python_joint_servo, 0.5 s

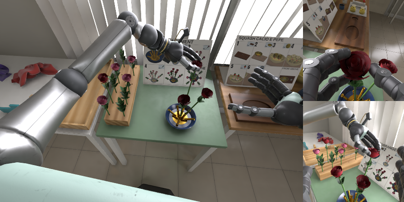R joints -10 37 34 132 -64 20 141, 461 -218 407, 54 84 -7, 84 -52 14, 126, tips 0 -75 145, 23 74 147, 0 74 147, -23 74 147. L joints 64 18 -44 73 -71 5 143, 647 -78 342, 9 -86 -50, -98 -17 12, 42, tips 0 32 145, 23 -13 147, 0 -28 146, -23 -11 146. Torso joints 781. Base. Camera 127 12 739, 59 11 -80, 18 -98 0
right.servo_j([-0.166, 0.654, 0.589, 2.303, -1.114, 0.342, 2.469])
right.gripper.move(0.126)
right.move_thumb(0.000, -0.075, 0.145)
right.move_index(0.023, 0.074, 0.147)
right.move_middle(0.000, 0.074, 0.147)
right.move_ring(-0.023, 0.074, 0.147)
left.servo_j([1.116, 0.318, -0.768, 1.271, -1.235, 0.083, 2.500])
left.gripper.move(0.042)
left.move_thumb(0.000, 0.032, 0.145)
left.move_index(0.023, -0.013, 0.147)
left.move_middle(0.000, -0.028, 0.146)
left.move_ring(-0.023, -0.011, 0.146)
torso.move(0.781)
base.move(0.000, 0.000, 0.000)

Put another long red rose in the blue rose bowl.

left.servo_j([1.112, 0.319, -0.772, 1.256, -1.231, 0.090, 2.481])
left.gripper.move(0.027)
left.move_thumb(0.000, 0.023, 0.143)
left.move_index(0.023, -0.008, 0.145)
left.move_middle(0.000, -0.024, 0.146)
left.move_ring(-0.023, -0.008, 0.145)
